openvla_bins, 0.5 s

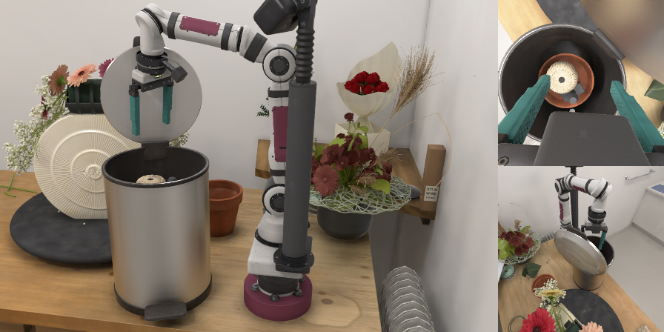R -229 -99 1157, -12 84 54, 65 -34 67, 79. Camera 772, 1 -93 -37

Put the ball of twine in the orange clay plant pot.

126 192 129 95 107 96 253
